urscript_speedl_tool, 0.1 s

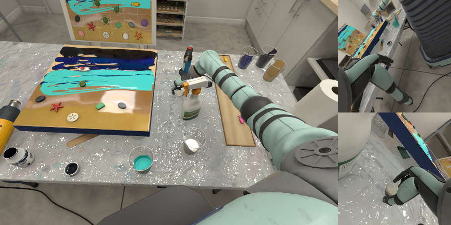R 81 594 517, -1 100 0, -100 -1 -4, 30, tips 13 10 104, 13 69 105, 5 36 62. L -563 510 -92, 6 100 -5, -66 0 -75, 81, tips 13 16 100, 18 -95 101, 3 -95 102. Base. Head -25 50. Camera 611, 4 83 56, 100 -5 0

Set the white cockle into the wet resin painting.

speedl(in_tool([0.003, 0.000, 0.006, 0.00, 0.00, 0.00]), a=5) # right
rq_move(161) # right
set_thumb([0.000, 0.000, 0.000]) # right
set_index([0.000, 0.000, 0.000]) # right
set_middle([0.000, 0.000, 0.000]) # right
speedl(in_tool([0.000, 0.000, 0.000, 0.00, 0.00, 0.00]), a=5) # left
rq_move(0) # left
set_thumb([0.000, 0.000, 0.000]) # left
set_index([0.000, 0.000, 0.000]) # left
set_middle([0.000, 0.000, 0.000]) # left
set_base([0.000, 0.000, 0.00])
set_head([0.00, 0.00])
